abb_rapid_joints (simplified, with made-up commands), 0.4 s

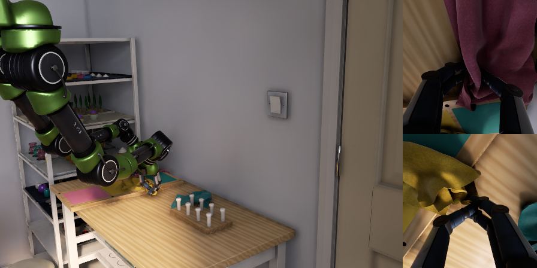R joints -24 24 73 41 -97 73, 567 80 805, 20 14 -97, 66 -75 3, 0, tips 0 6 140, 12 8 149, -12 -7 142. L joints 20 26 70 -153 66 -45, 662 380 797, 1 0 -100, 94 -35 1, 21, tips 0 23 146, 12 -15 147, -12 -14 146. Torso joints 600. Base. Camera -204 -1303 1383, 59 78 -21, 80 -60 -3
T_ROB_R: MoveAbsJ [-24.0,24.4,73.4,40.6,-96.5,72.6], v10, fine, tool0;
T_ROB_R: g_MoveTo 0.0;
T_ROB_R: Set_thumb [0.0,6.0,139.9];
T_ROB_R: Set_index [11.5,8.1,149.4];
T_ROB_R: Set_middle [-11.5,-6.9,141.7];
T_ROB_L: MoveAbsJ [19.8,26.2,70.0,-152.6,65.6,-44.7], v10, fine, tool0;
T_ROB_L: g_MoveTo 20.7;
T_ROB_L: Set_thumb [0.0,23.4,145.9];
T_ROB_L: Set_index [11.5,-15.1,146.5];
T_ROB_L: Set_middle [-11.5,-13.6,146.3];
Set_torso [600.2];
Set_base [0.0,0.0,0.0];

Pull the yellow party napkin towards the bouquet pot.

T_ROB_R: Set_thumb [0.0,26.4,124.5];
T_ROB_R: Set_index [11.5,-25.3,128.9];
T_ROB_R: Set_middle [-11.5,-22.2,131.1];
T_ROB_L: MoveAbsJ [19.8,26.3,69.5,-152.9,65.6,-44.7], v10, fine, tool0;
T_ROB_L: g_MoveTo 8.8;
T_ROB_L: Set_thumb [0.0,20.1,145.0];
T_ROB_L: Set_index [11.5,-7.4,146.6];
T_ROB_L: Set_middle [-11.5,-7.4,146.4];
Set_base [0.0,-0.1,0.0];
